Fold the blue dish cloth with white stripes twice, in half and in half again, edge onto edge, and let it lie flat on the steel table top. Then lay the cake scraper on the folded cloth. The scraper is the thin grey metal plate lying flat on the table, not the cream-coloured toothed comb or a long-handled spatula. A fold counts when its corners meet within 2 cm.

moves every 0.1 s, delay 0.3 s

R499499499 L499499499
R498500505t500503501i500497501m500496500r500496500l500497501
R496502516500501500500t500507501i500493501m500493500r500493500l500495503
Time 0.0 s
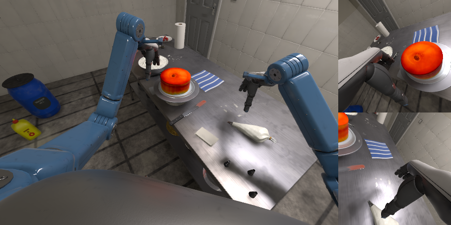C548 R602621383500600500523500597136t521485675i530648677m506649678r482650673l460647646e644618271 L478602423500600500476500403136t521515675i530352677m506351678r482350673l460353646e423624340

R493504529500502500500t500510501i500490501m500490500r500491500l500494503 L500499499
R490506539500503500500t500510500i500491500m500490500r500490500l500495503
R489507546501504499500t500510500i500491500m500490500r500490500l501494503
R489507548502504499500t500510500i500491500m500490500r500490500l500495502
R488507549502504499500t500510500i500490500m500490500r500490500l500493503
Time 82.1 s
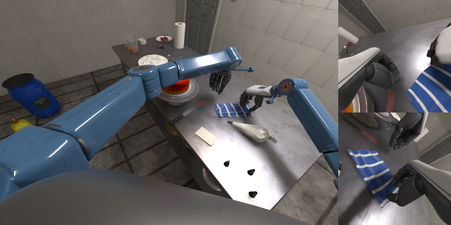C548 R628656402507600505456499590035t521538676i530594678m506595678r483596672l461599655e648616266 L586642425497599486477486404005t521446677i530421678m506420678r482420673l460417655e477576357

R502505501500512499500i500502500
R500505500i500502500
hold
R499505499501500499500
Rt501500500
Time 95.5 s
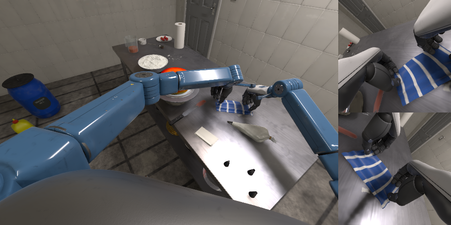C548 R631656404508600503484499599035t522538677i530595678m506595678r483596672l461599655e647618266 L589656418496600495478494403020t522453676i529412677m506411677r482410673l461408655e476582355

L499499500i500499501
Rt500497500
Ri499500500
L499499499
L499500499i501500500
L499501499
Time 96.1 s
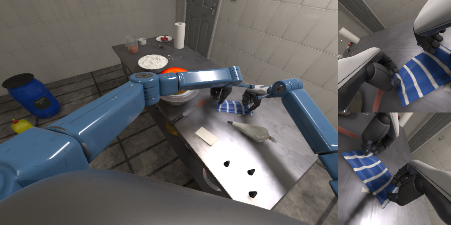C548 R631656404508600503484499599035t521538677i530595678m506595678r483596672l461599655e647618266 L589657418496600495478494403023t521455677i529411678m506411678r482410672l461407655e476583355

Ri501500500 L499502499
Li500499500
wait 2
L498502497i500498501
L496502493
Rt500498501 L495502490
L495502489
L495502489
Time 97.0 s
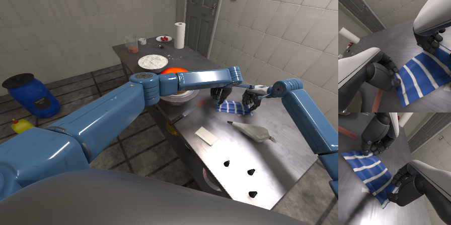C548 R631657404508600503484499599035t521538676i530595678m506595678r483596672l461599655e647618266 L589657417497600495478495403023t521455677i530411678m506411678r482410672l461407655e476583355

L496502489
L496502491
hold
Ri500500501
hold
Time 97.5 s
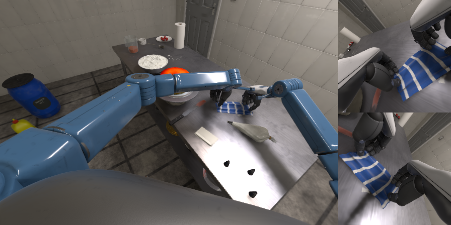C548 R631656404508600503484499599035t521538677i530595678m506595678r483596672l461599655e647618266 L587657413497600496478495403023t521455677i530411678m506411678r482410672l461407655e472584356

hold
L501501505
Ri500501500 L503500512
L504497515497500501500i500499500
L504493514495499501500
Ri499502500 L503489511495499501500
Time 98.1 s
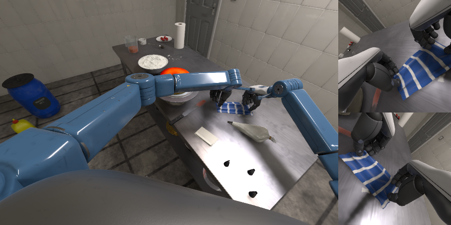C548 R631656404508600503484498599035t521538677i530594679m506595678r483596672l461599655e647618266 L587657413496600495478495403023t521456677i530412678m506411678r482410672l461407655e472584356

Rt501497500 L501488507496500501500
L500492503
Ri500501500 L499497501
L499499499500500500500
Ri501501500
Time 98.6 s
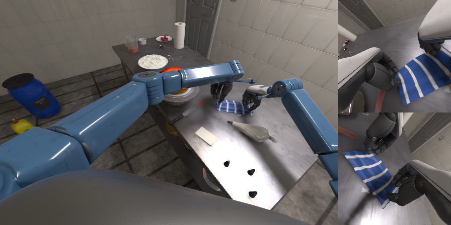C548 R630656404508600503484499599035t521538677i529595678m506595678r483596672l461599655e647618266 L589654419494599487479486403023t521456677i530411678m506411678r482410672l461407655e480581354

hold
Rt500498501 Lt500498500i500502500m500502500r500501501l500502500
Lt500494500i500505500m500505500r500504501l500506500
Li500505500m500505500r500505500
Lt500495500i500505500m500505500r500506500l500506500
Lt500496500i500505500m500504500r500506500l500505500
